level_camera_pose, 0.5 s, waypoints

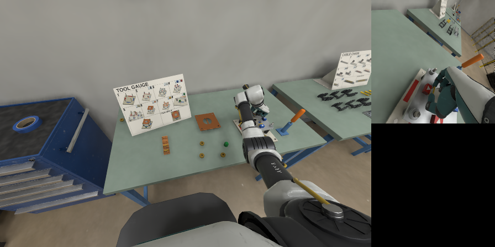R 439 567 561, -4 100 1, 98 4 21, 9, tips 18 29 107, 18 63 108, 7 43 67, -10 42 59, -21 40 54. Base. Head -12 48. Camera 1502, 0 75 66, 100 0 0
R610642390496600501598504521009t500500500i500500500m500500500r500500500l500500500 B500500500 E500500

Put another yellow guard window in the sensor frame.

R610643390500600502598500521006t500502498i500495498l501500500
